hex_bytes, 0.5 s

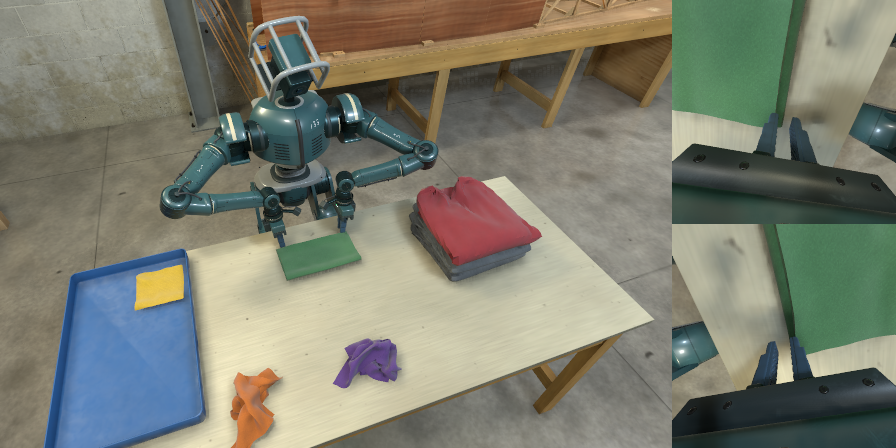R -204 1110 1036, 11 99 -6, 32 -9 -94, 18. L 23 1109 1112, -5 99 -12, -32 10 94, 18. Base. Camera 1938, 0 70 71, 100 0 0

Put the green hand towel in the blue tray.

8137516AD9877F881FC588128A86B26607FE7DFC6B800800800
